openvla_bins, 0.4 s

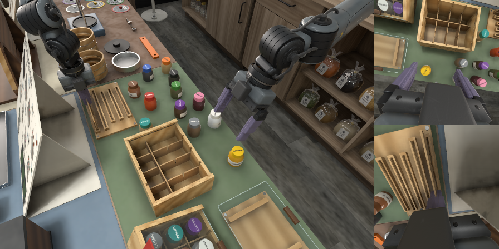R -341 -85 801, -1 64 77, -89 35 -30, 2. L 112 -8 601, -39 72 57, -45 -69 56, 94. Base. Camera 1415, 1 -64 -77

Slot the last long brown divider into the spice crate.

138 104 102 128 128 128 0 128 128 128 128 128 128 255 128 128 128
